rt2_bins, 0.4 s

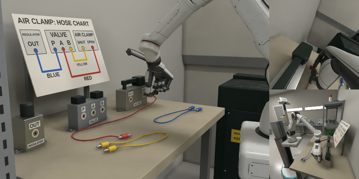R 599 -395 42, 17 1 -99, -23 -97 -5, 0, tips 25 50 155, 26 79 156, 9 64 89, -15 61 79, -31 60 72. Base. Camera 190 891 338, 35 -92 -19, -93 -36 0

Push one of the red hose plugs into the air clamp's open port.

0 135 126 127 127 128 128 255 127 127 128 128 127 127 128 128 128 128 128 128 128 128 128 128 128 128
